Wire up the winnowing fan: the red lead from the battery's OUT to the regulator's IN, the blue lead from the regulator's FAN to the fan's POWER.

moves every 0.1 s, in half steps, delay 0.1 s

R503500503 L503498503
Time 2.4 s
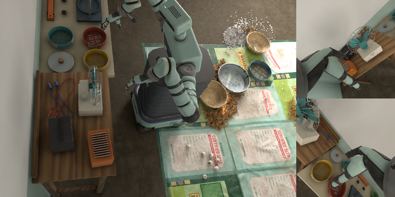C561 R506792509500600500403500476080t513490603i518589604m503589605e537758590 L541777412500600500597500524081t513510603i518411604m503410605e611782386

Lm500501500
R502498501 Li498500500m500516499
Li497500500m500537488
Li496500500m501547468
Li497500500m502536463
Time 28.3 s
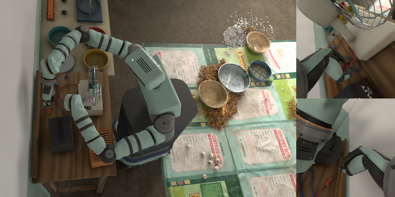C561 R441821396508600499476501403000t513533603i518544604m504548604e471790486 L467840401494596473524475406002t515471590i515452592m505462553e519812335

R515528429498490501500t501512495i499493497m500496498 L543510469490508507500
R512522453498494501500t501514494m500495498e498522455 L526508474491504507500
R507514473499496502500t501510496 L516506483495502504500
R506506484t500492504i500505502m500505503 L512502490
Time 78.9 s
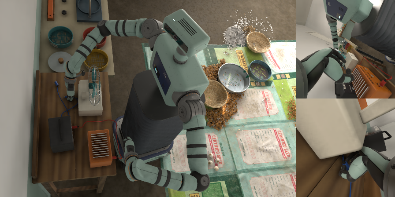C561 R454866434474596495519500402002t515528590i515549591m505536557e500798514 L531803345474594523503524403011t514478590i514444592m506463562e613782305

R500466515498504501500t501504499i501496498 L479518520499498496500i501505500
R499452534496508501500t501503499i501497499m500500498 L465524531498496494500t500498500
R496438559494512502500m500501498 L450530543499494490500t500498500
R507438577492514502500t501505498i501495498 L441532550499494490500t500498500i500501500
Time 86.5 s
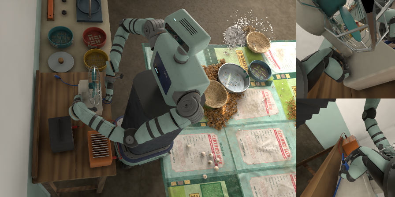C561 R509857430477590463512465407003t515527590i515549591m505537553e531814537 L474847416512598513538508408000t515466586i516454589m505464560e542801355

Rt501513493i503488493
R499500498500496500500t502518490i504484489 Lm500500501
R498500499500492500500
R496498501500492500500i504483489 L510520497
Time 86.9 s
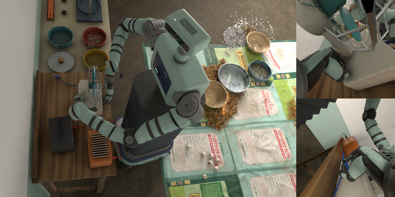C561 R508857430478590462515465408002t516529589i515549591m505537553e528812537 L474847416512598513538508408000t515466586i516454589m505464560e542801355

R494498500500492500500 L512520499
R493498498502492499500 L514520498
R491498496 L514522498
R489498497500498500500 L515522500
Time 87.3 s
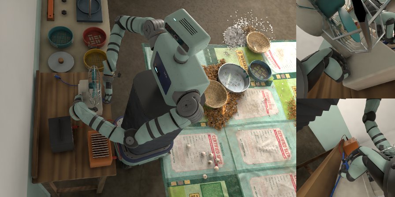C561 R507857430480590461519465408001t516529589i515549591m505537553e524809537 L475847416512598513538508408000t513465586i516453589m505464561e542801355

R488498495 L515524500
R488500495
hold
hold
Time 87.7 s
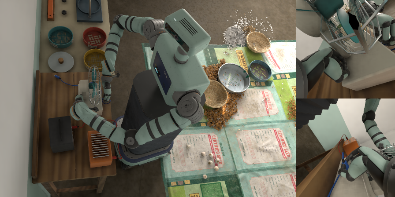C561 R506857430480590461520465409001t518529589i515549591m505537553e522807536 L475847417512598513538508408000t512465586i516453589m505464561e543802354

hold
hold
R499498498 L506524498
R504498499 L503524497
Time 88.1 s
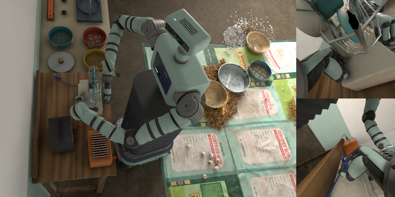C561 R506857430479590461520465409001t518529589i515549591m505537553e522807536 L475847417512598513538508408000t512465586i516453589m505464561e543802354

R508498500 L501522498
L501522498
R506498498
Rt501515491i503484489
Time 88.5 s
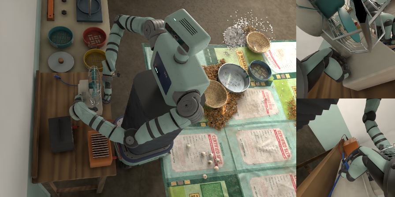C561 R506857430479590461520465409001t516529590i515549592m505537553e523807537 L474847417512598513537508408000t515466586i516454589m505464561e542801355

Rt502516491i504483489
Rt502517490i504483488
hold
Rt501512493i503487492
Rt500504498i501496498
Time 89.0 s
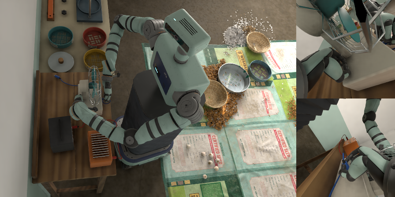C561 R507857430480590461520465409002t516529590i515549592m505537553e523807537 L474847417512598513537508408000t515466586i516454589m505464561e542801355

R506496498t500499500i500501500 L506520498
R509492502t500499500 L506516498t500506504i499495503m500500501
R512488507t500498500i500501500 L506510498t500508504i499493503
R519478517502500499500t500498499i500502499 L506496498t500510505i499492503m500500502
R522468535504502499500t500494501i500507499m500500502 L507482494t500510505i499492503
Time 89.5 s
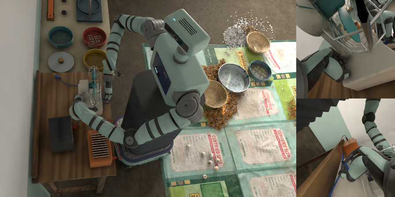C561 R508855432480590461520465408005t516527590i515551592m505537553e524806540 L474847417512598513537507408000t515467587i516451590m505464561e542801354

R516464566508504500500t499495501i499507500m500500505 L506472486t500509503i499494501
R506462590512508499500t499496501 L506466471t500499501i500503500
R488466599514512498500m500500505 L512468453501498502500t500497499i500503499m500500499
R467476597516516498500m500500504 L517472435499498502500t501493498i501506498m500500498
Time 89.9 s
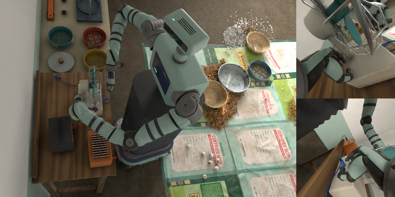C561 R509847449479593469515471405013t515522591i514558592m505537557e528787553 L475841412512598513538507408008t515475591i515447592m505464563e544799348

R442486581518520499500m500499504 L522472421499500502500t500497499i500503500m500499500
R420496562518524499500 L528472415497500503500t500500499i500502499
R403502538516528500500 L538472414495502504500t500497498i501504498m500500498
R391508518515528500500 L547470416495504504500t500499501i500500501m500500501
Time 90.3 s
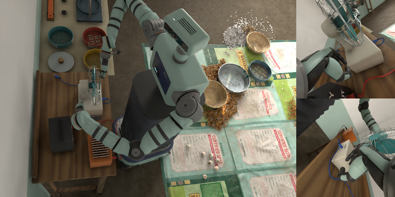C561 R493845466476596484498484401013t515521591i514558592m505536562e526772556 L480835395509599511538506408002t515472590i515450591m505463562e552797334

R387512503511528501500 L556470420494504502500t500499500i500502500m500501500
R384512493511528501500e455552459 L562474424494504502500t500501502i500498502m500500502
R384512485511526501500 L560486425494504502500i500499501
R384512479509526502500 L554498425494502502500
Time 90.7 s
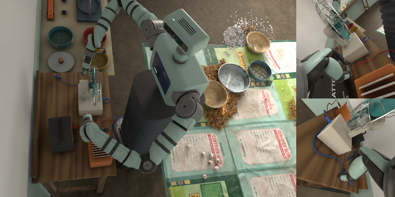C561 R466848468475597498478492403013t514521591i514558592m505536562e516781548 L491829378506600506536503407000t515470590i516451591m506464562e565793320

R395510480508524500500 L544506434494500502500
R408506482508522500500 L536510444496500499500
R425506486506518500500 L531510456496502499500
R445508488504514501500 L524506466
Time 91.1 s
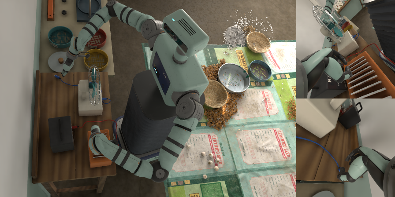C561 R442850465477597507461498408013t514521591i514558592m505536562e507787536 L500831364505600502535500406001t515471591i516451592m506463563e575792314

R466504491504510501500 L517504479498500501500
R483500492 L513504488
R495498495501502502500 L509502493
R503498495501502502500
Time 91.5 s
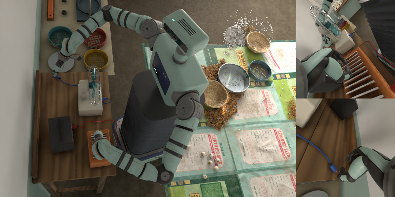C561 R435851464478597511456500410013t514521591i514558592m505536562e504788531 L503832360504600500535499406001t515471591i516451592m506463563e578792313

hold
hold
hold
R506502498
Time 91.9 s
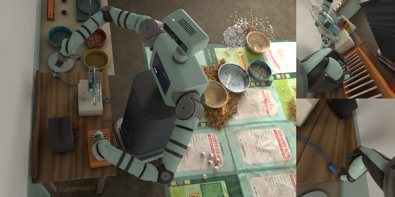C561 R434851464478597511455500411013t514521591i514558592m505536562e504788531 L503832360505600500535498406001t515471591i516451592m506463563e578792313

R506514500
R506528500
R505540503500498500500
R507548502t500502500i500498500
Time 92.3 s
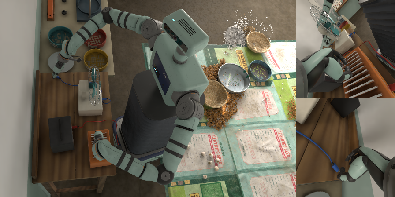C561 R435858464478597511456500410013t514521591i514558592m505536562e504791530 L503832360505600500535498406001t515471591i516451592m506463563e578792313

R506542500t500503499i501497499
R506532500t500501500i500498500
R506520500t500502499i501497499
R506512498t500500501i499500500
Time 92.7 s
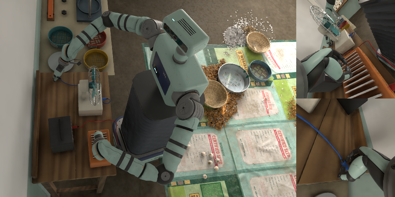C561 R435866465478597511456500410010t515523590i515556591m505536562e505796528 L503832360505600500535498406001t515471591i516451592m506463563e578792313

Ri499500500
R508500498t500499500i500501501
Rt500501500i500498501
Rt500504500i500496501
hold
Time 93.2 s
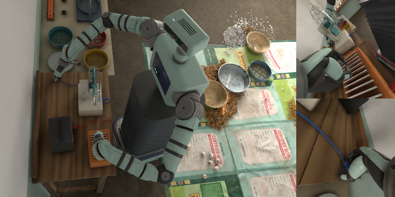C561 R434866465478597510456499410008t514524590i515555591m505536562e505796527 L503832360505600500535498406001t515471591i516451592m506463563e578792313

R508502498i500496500
Rt500502500i500496500
Rt500497500i500500501
R506502500t501501499i501498499
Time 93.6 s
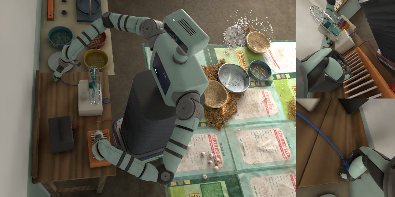C561 R435866464478597510456499410003t514528590i515551591m505536562e505796527 L503832360505600500535499406001t515471591i516451592m506463563e578792313

Rt501504498i501495498m500500498
Rt501508497i501492497m500500497
hold
Rt501507497m500500497
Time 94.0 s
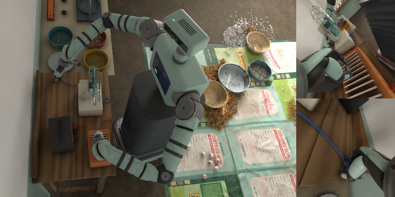C561 R435866464478597510456499410002t515528589i515550590m505536560e505796527 L503832360505600500535498406001t515471591i516451592m506463563e578792313

Rt501507497i501493497m500500497
hold
R508496500t501507497m500500497
R511488501
R519476503500498500500t501506498i501494498m500500498
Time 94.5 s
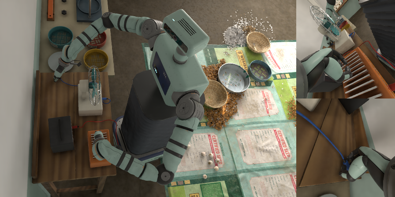C561 R435866465478597510456500410001t515529589i515549590m505536556e505796528 L503832360505600500535498406001t515471591i516451592m506463563e578792313

R532464503498496501500t500503499i500496499m500501498
R554456508498492501500t500502499
R575456510496488499500t501503498i501495498
R592460510493484498500t501505498i501494498m500501499
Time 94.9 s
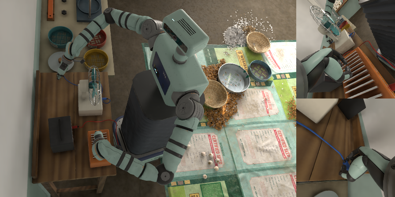C561 R443858466477597508460498408003t514528590i515549591m505537553e510790538 L503832360505600500535499406001t515471591i516451592m506463563e578792313

R604468506491482496500t501507497i501494497
R609474503491482496500i501493497
R610478500493482496500t501508497i502493496
R613480495493480496500
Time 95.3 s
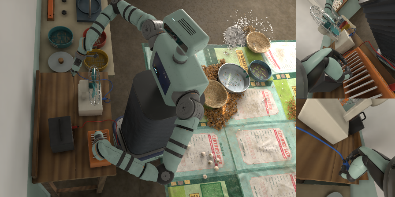C561 R462852468477597500471493405003t515528590i515549591m505538553e517784547 L503832360505600500535499406001t515471591i516451592m506463563e578792313

R616482490491478496500t501509497i502492496
R615484487492478494500
R611486479492480494500
R604492471492480494500
